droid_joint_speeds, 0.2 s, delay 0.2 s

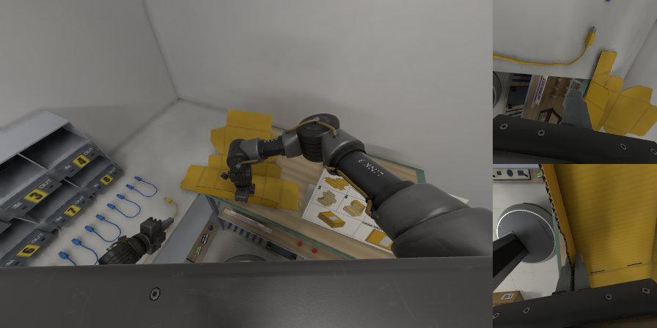R joints 74 -5 -112 81 -71 -12 101, 430 -4 63, -1 -7 -100, 97 -23 1, 3. L joints 4 66 -83 127 42 -34 -50, 326 303 81, 71 -25 -66, 65 -15 75, 0. Torso joints 869. Base. Head -1 54. Camera 123 -1 754, 58 -1 -81, -2 -100 0

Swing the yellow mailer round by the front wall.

[-0.03, -0.04, 0.02, 0.01, -0.03, -0.03, 0.20, 1.00, 0.00, 0.00, 0.00, 0.00, 0.00, 0.00, 0.00, 1.00, 0.000, 0.000, 0.000, 0.00, 0.00, 0.00]
